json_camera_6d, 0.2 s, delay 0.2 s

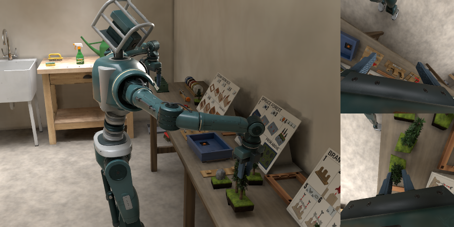R 281 228 1438, -10 89 45, 83 -18 52, 26. L -99 -183 2190, 0 94 34, -55 -28 78, 110. Base. Camera 877, 0 -94 -34
{"right": {"position": [0.281, 0.228, 1.438], "rotation": [-0.547, -0.428, 0.720, 0.832, -0.180, 0.525], "gripper": 0.026}, "left": {"position": [-0.099, -0.183, 2.190], "rotation": [-0.834, 0.186, -0.519, -0.551, -0.283, 0.785], "gripper": 0.110}, "base": [0.000, 0.000, 0.000]}

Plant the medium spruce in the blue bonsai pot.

{"right": {"position": [0.280, 0.132, 1.410], "rotation": [-0.565, -0.416, 0.713, 0.820, -0.188, 0.541], "gripper": 0.000}, "left": {"position": [-0.099, -0.183, 2.190], "rotation": [-0.834, 0.186, -0.519, -0.551, -0.282, 0.785], "gripper": 0.110}, "base": [0.000, 0.000, 0.000]}
